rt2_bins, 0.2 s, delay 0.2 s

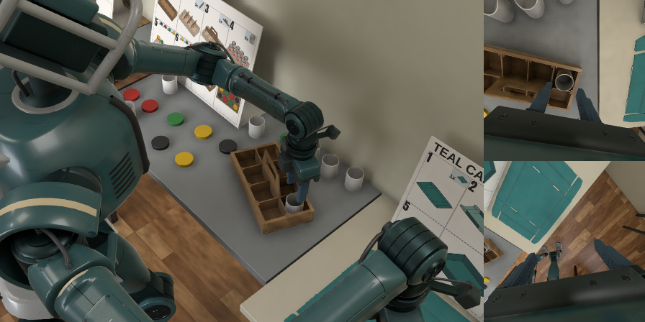R 500 -344 343, 0 0 -100, 0 -100 0, 110. L 468 147 97, 0 0 -100, 25 -97 0, 47. Base. Camera 269 -727 1124, 6 68 -73, 100 -8 1

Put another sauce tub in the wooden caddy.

0 128 128 128 128 128 128 0 117 155 135 128 128 128 116 128 128 128
